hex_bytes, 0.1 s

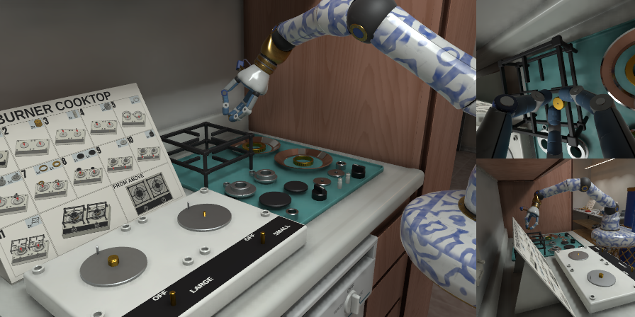R -25 323 1174, -58 81 -3, 81 58 4, 15, tips 0 -14 145, 14 5 146, -16 7 146. Base. Camera 472, -1 36 93, 100 2 0

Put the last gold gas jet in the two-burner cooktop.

6DE7DA81B7BE79574FFF9800800800800800800800800800800800800
